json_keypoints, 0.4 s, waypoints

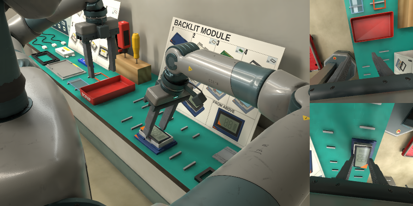R 395 293 44, -15 32 -94, -97 -23 7, 49. L 320 541 147, 0 0 -100, 97 23 0, 70. Camera 90 -356 550, 37 78 -50, 90 -43 -1
{"right": {"points": [413.2, 254.7, 156.1, 428.9, 300.9, 41.2, 362.1, 284.9, 46.3]}, "left": {"points": [319.6, 540.6, 267.2, 363.5, 551.1, 147.2, 275.9, 530.2, 147.2]}}

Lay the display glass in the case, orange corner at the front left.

{"right": {"points": [412.8, 260.9, 155.9, 426.6, 300.3, 39.4, 367.9, 286.4, 43.5]}, "left": {"points": [319.8, 540.6, 267.1, 363.6, 551.1, 147.2, 276.1, 530.3, 147.1]}}
